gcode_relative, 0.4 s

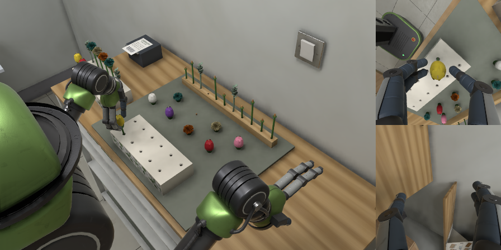R 521 -258 234, 88 -6 -47, 47 5 88, 126, tips 0 -75 146, 12 74 147, -12 74 147. L 388 337 132, 0 0 -100, 82 58 0, 42, tips 0 30 145, 12 -29 146, -12 -29 146. Base. Camera 103 -487 909, 39 59 -70, 78 -62 -8

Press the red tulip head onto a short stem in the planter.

T2 G91 G1 X8.8 Y-9.3 Z43.0 A0.0 B0.0 C0.0 S42.9
